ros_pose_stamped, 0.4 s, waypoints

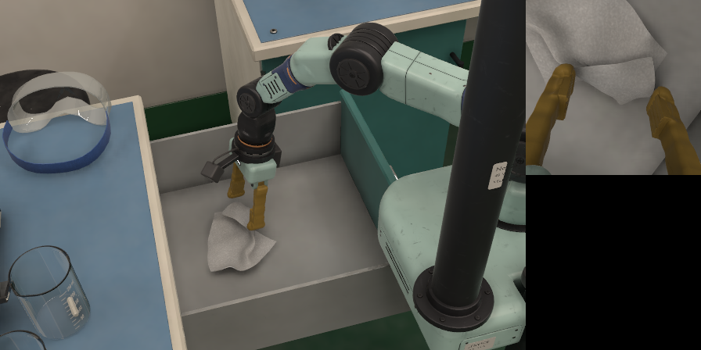R 320 316 46, -3 19 -98, 98 21 1, 68. Camera -449 408 889, 70 -11 -71, -23 -97 -7
pose: {position: {x: 0.3198, y: 0.3161, z: 0.0462}, orientation: {x: -0.627, y: -0.773, z: -0.065, w: 0.074}}
gripper: {position: 0.0681}

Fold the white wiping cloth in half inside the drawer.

pose: {position: {x: 0.3112, y: 0.3101, z: 0.0341}, orientation: {x: -0.615, y: -0.785, z: -0.047, w: 0.054}}
